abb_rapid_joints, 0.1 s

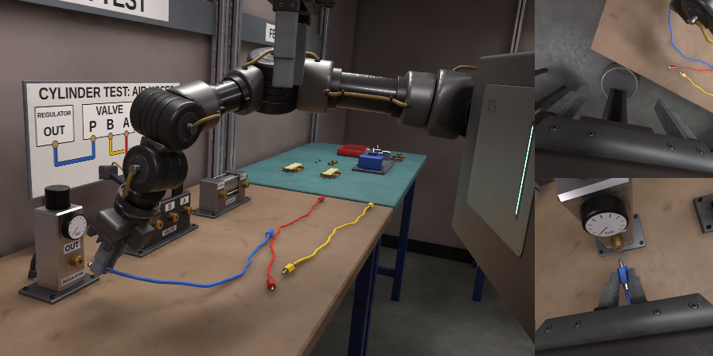R joints 96 6 -110 72 -68 -18 -9, 692 -105 67, 48 -12 -87, -24 -97 0, 16. L joints 144 6 -96 101 -78 52 -172, 386 32 397, 0 0 -100, 0 -100 0, 110. Torso joints 730. Camera 324 578 403, 14 -96 -23, -99 -16 6
T_ROB_R: MoveAbsJ [96.0,5.6,-110.4,72.3,-68.2,-17.9,-8.8], vmax, fine, tool0;
T_ROB_R: g_MoveTo 16.2;
T_ROB_L: MoveAbsJ [143.6,6.5,-96.2,101.2,-77.8,52.2,-172.3], vmax, fine, tool0;
T_ROB_L: g_MoveTo 110.0;
Set_torso [729.8];

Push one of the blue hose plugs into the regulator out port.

T_ROB_R: MoveAbsJ [95.9,5.5,-110.5,71.5,-67.8,-17.6,-9.5], vmax, fine, tool0;
T_ROB_R: g_MoveTo 0.3;
